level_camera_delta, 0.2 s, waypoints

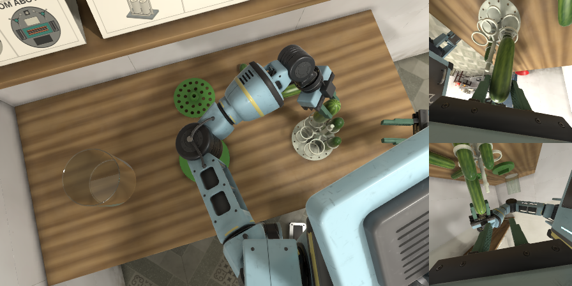R 456 848 196, -99 14 6, -6 0 -100, 38. L 330 894 277, 63 71 -31, 44 0 90, 42. Base. Camera 1118, 0 98 19, 100 0 0

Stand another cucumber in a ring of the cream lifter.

R500500500 L500518500500500500493 B500500500
